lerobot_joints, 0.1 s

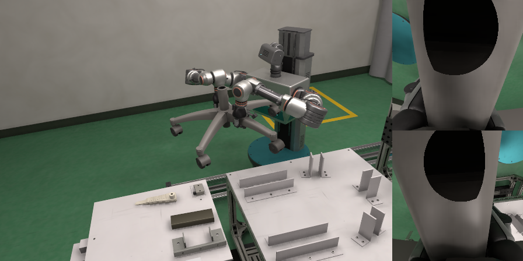R joints 106 23 -80 95 -74 98 105, 468 -39 707, 4 10 -99, -87 50 2, 1, tips 0 23 100, 23 -21 95, 0 42 147, -23 -20 102. L joints 108 39 -78 115 114 -99 -95, 509 150 707, -1 -11 -99, 100 9 -2, 0, tips 0 -24 99, 23 20 99, 0 -41 147, -23 20 101. Torso joints 228. Base. Camera 1441 1140 1496, -48 -72 -50, -79 60 -11
{"right_j1.pos": 106.3, "right_j2.pos": 22.8, "right_j3.pos": -80.3, "right_j4.pos": 94.5, "right_j5.pos": -74.0, "right_j6.pos": 98.4, "right_j7.pos": 105.0, "right_grip.pos": 1, "right_thumb_x.pos": 0.0, "right_thumb_y.pos": 22.6, "right_thumb_z.pos": 100.1, "right_index_x.pos": 23.0, "right_index_y.pos": -20.5, "right_index_z.pos": 95.1, "right_middle_x.pos": 0.0, "right_middle_y.pos": 41.6, "right_middle_z.pos": 146.7, "right_ring_x.pos": -23.0, "right_ring_y.pos": -19.7, "right_ring_z.pos": 101.7, "left_j1.pos": 107.7, "left_j2.pos": 39.0, "left_j3.pos": -77.8, "left_j4.pos": 114.6, "left_j5.pos": 114.2, "left_j6.pos": -98.5, "left_j7.pos": -94.6, "left_grip.pos": 0, "left_thumb_x.pos": 0.0, "left_thumb_y.pos": -23.7, "left_thumb_z.pos": 98.5, "left_index_x.pos": 23.0, "left_index_y.pos": 20.4, "left_index_z.pos": 98.8, "left_middle_x.pos": 0.0, "left_middle_y.pos": -40.8, "left_middle_z.pos": 146.9, "left_ring_x.pos": -23.0, "left_ring_y.pos": 20.0, "left_ring_z.pos": 101.4, "t1.pos": 227.5, "forward.pos": 0.0, "left.pos": 0.0, "turn_left.pos": 0.0}

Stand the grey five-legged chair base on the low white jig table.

{"right_j1.pos": 106.9, "right_j2.pos": 22.8, "right_j3.pos": -80.3, "right_j4.pos": 95.0, "right_j5.pos": -74.2, "right_j6.pos": 98.5, "right_j7.pos": 106.1, "right_grip.pos": 0, "right_thumb_x.pos": 0.0, "right_thumb_y.pos": 27.2, "right_thumb_z.pos": 92.0, "right_index_x.pos": 23.0, "right_index_y.pos": -21.2, "right_index_z.pos": 93.9, "right_middle_x.pos": 0.0, "right_middle_y.pos": 41.6, "right_middle_z.pos": 146.6, "right_ring_x.pos": -23.0, "right_ring_y.pos": -23.9, "right_ring_z.pos": 88.4, "left_j1.pos": 108.1, "left_j2.pos": 39.2, "left_j3.pos": -77.5, "left_j4.pos": 115.0, "left_j5.pos": 114.2, "left_j6.pos": -98.4, "left_j7.pos": -93.9, "left_grip.pos": 0, "left_thumb_x.pos": 0.0, "left_thumb_y.pos": -25.8, "left_thumb_z.pos": 90.7, "left_index_x.pos": 23.0, "left_index_y.pos": 21.6, "left_index_z.pos": 98.6, "left_middle_x.pos": 0.0, "left_middle_y.pos": -40.8, "left_middle_z.pos": 147.0, "left_ring_x.pos": -23.0, "left_ring_y.pos": 24.7, "left_ring_z.pos": 89.9, "t1.pos": 228.3, "forward.pos": 20.9, "left.pos": -10.9, "turn_left.pos": 7.6}
